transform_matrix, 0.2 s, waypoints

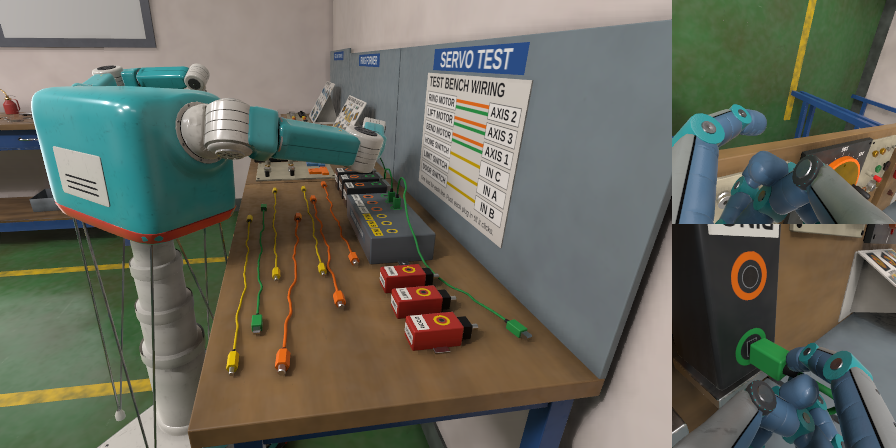R 723 -217 929, 64 46 -61, 75 -21 62, 0, tips 0 25 79, 11 0 123, 0 13 123, 14 0 93. L 483 360 1030, 33 47 -82, -25 88 41, 0, tips 0 -26 79, 25 0 123, 0 -25 124, 15 0 92. Base. Camera -492 -868 1256, 78 49 -39, 54 -84 0
right matrix: -0.161 0.752 0.639 0.723 0.861 -0.210 0.464 -0.217 0.483 0.625 -0.613 0.929; gripper: 0.000; thumb: 0.000 0.025 0.079; index: 0.011 0.000 0.123; middle: 0.000 0.013 0.123; ring: 0.014 0.000 0.093
left matrix: -0.913 -0.247 0.325 0.483 -0.070 0.879 0.472 0.360 -0.402 0.408 -0.820 1.030; gripper: 0.000; thumb: 0.000 -0.026 0.079; index: 0.025 0.000 0.123; middle: 0.000 -0.025 0.124; ring: 0.015 0.000 0.092
base: 0.000 0.000 0.000

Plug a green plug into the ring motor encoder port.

right matrix: -0.155 0.755 0.637 0.723 0.866 -0.206 0.455 -0.218 0.475 0.622 -0.622 0.918; gripper: 0.001; thumb: 0.000 0.024 0.085; index: 0.001 0.000 0.118; middle: 0.000 0.001 0.118; ring: 0.019 0.000 0.083
left matrix: -0.914 -0.251 0.320 0.484 -0.079 0.881 0.467 0.360 -0.399 0.401 -0.825 1.030; thumb: 0.000 -0.023 0.084; middle: 0.000 -0.024 0.124; ring: 0.018 0.000 0.084
